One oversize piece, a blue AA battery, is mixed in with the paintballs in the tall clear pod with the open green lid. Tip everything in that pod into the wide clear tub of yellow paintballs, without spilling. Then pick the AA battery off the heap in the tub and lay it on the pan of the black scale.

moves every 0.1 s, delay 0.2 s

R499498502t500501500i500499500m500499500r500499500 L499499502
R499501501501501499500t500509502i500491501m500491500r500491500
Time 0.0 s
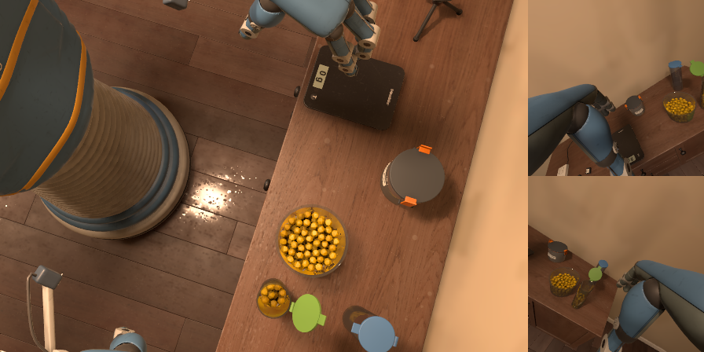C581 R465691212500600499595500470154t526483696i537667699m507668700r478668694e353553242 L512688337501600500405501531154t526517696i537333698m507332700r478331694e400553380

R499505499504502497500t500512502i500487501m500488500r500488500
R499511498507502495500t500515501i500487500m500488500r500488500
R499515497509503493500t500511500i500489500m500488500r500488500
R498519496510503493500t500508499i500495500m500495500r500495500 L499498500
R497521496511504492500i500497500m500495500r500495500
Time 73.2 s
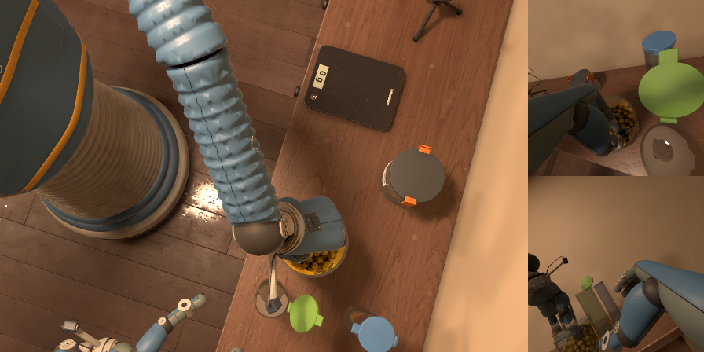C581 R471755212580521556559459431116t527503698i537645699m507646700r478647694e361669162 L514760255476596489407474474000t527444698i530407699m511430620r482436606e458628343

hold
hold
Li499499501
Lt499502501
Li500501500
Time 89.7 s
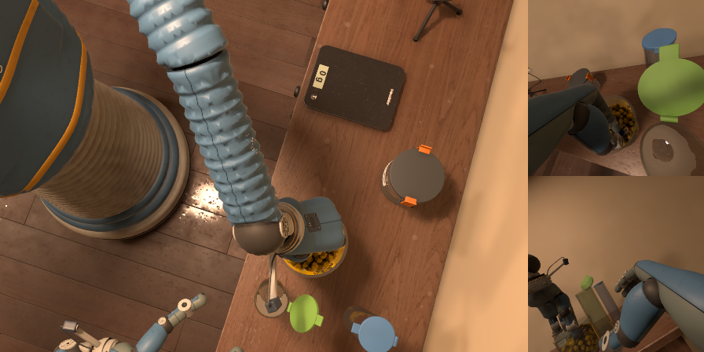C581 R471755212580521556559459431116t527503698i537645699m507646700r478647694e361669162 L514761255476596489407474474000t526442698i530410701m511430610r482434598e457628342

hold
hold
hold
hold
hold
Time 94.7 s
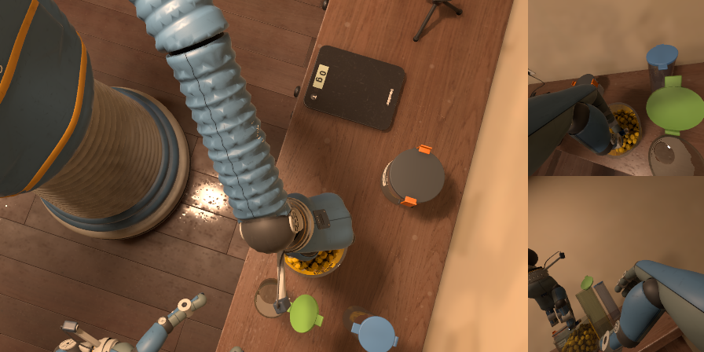C581 R471755212580521556559459431116t527503698i537645699m507646700r478647694e361669162 L517752256475596489407473474000t526442698i530410701m511430610r482434598e458624345

L499498502
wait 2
L499496502
L500495503
L500493504
L501492505
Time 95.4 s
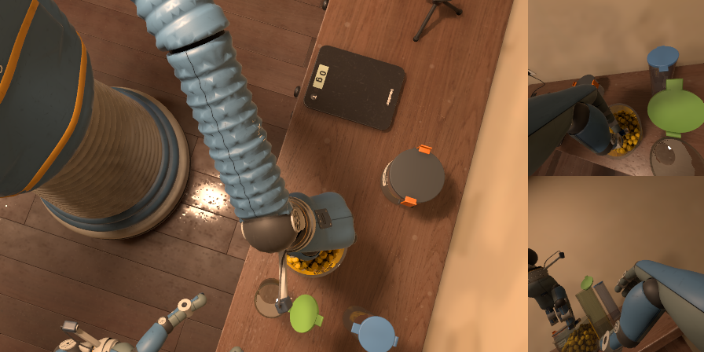C581 R471755212580521556559459431116t527503698i537645699m507646700r478647694e361669162 L517751257475596489407473474000t526442698i530410701m511430610r482434598e458623345

L501490507
L502489509
L504487513e506502506
L506487516500501499500e507500509
L509486520500502499500e508498513
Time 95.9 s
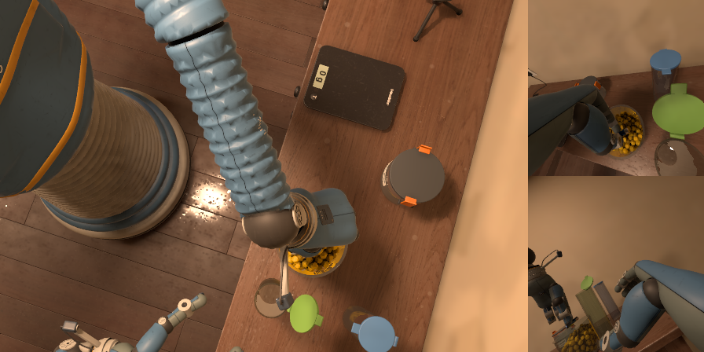C581 R471755212580521556559459431116t527503698i537645699m507646700r478647694e361669162 L518748258475596489407473474000t526442698i530410701m511430610r482434598e458620347

L510487523500503499500e507495515
L512487529500504499500e508494518
L513487532500505498500e508491521
L515487538501505498500e508490526
L516488541501505498500e509490528
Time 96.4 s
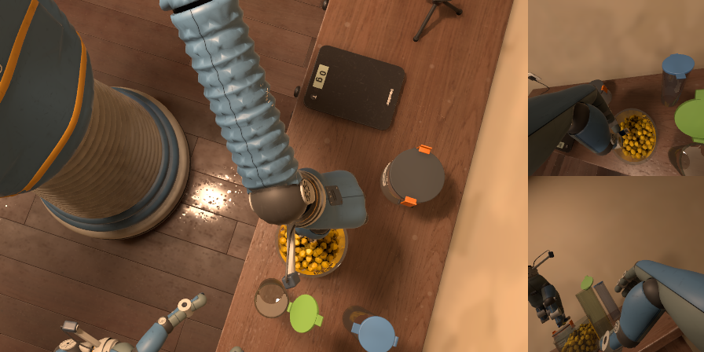C581 R471755212580521556559459431116t527503698i537645699m507646700r478647694e361669162 L522743267476597490406475477000t526442698i530410701m511430610r482434598e460614355

L518489546501506497500e510491531
L519492549501506497500e509491533
L521494553501507497500e510493535
L521497554501507497500e510495535
L521500556501507497500e510497536
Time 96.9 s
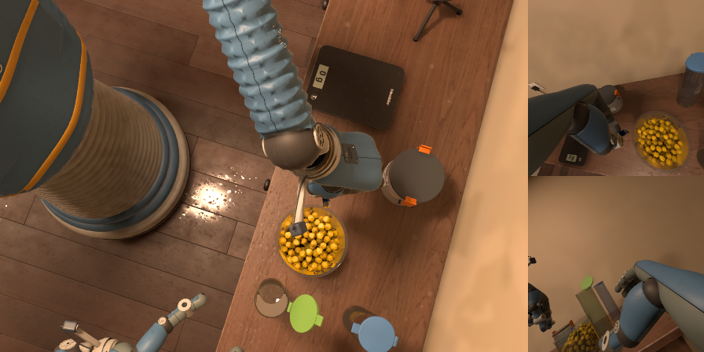C581 R471755212580521556559459431116t527503698i537645699m507646700r478647694e361669162 L530739285480598492403479486000t526442698i530410701m511430610r482434598e462605369

L520504556501508496500e510500535
R499498501 L521507556501508496500
L521509554501508496500
L520511553501507496500e509506529
L518512551501507496500e509508528
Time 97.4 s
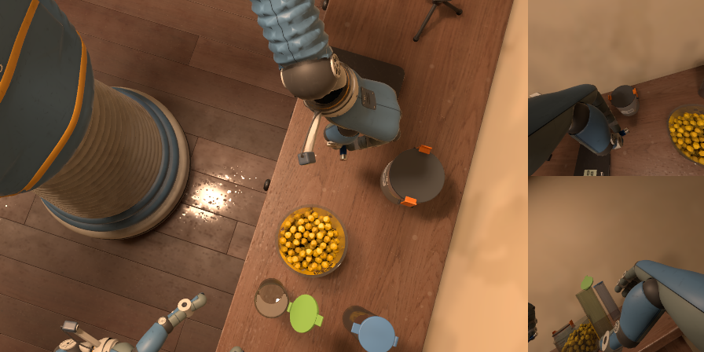C581 R471755212580521556559459431116t527503698i537645699m507646700r478647694e361669162 L540740310485599495401485498000t526442698i530410701m511430610r482434598e465601387

L516514548501508496500e509510525
L516516544501508496500e508511521
L515518540501507496500e509513517
L513520536501507496500e510516514
L511522532500507496500
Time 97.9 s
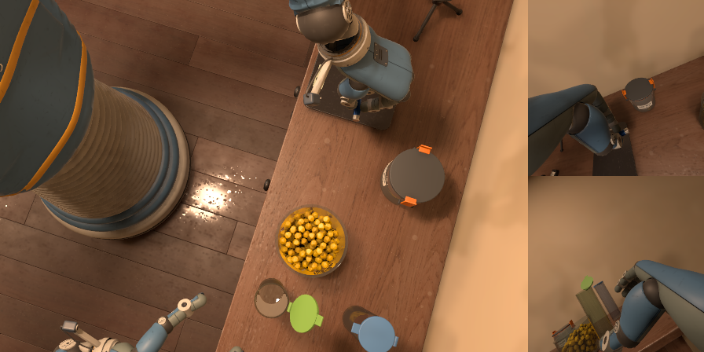C581 R471755212580521556559459431116t527503698i537645699m507646700r478647694e360669162 L548746332490600498401491511000t526442698i530410701m511430610r482434598e467601400

L509523528500507496500
L507524525500506496500
L506522521500505496500
L505522518500504496500
L504521515500504497500
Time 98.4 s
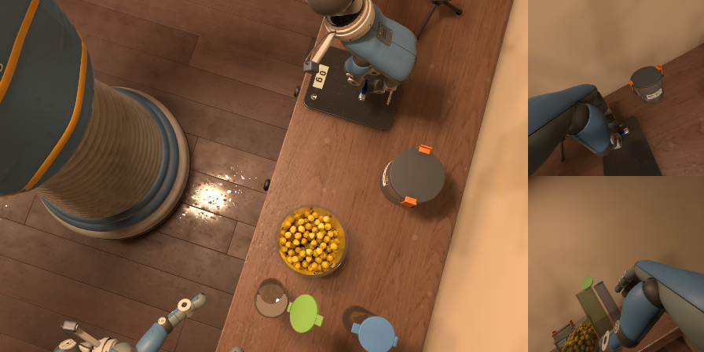C581 R471755212580521556559459431116t527503698i537645699m507646700r478647694e360669162 L554756346495600500403496522000t526442698i530410701m511430610r482434598e471607408

L503521512500504497500
L501519509500503498500
L500518507500502498500
L500515505
L499514504
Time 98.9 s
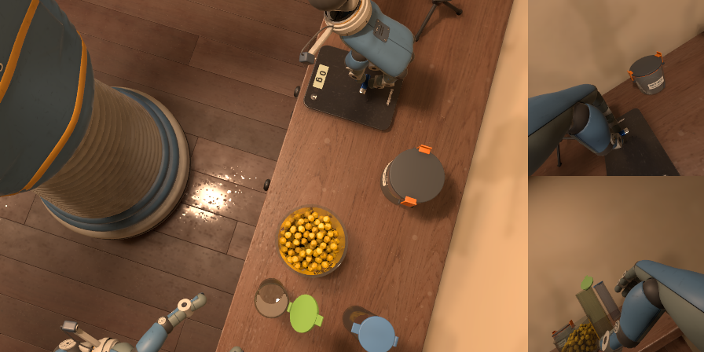C581 R471755212580521556559459431116t527503698i537646699m507646700r478647694e360669162 L556767352499600501404499529000t526442698i530410701m511430610r482434598e475617418

L499513503
L499511502
L499509501
L499506502
L499504502
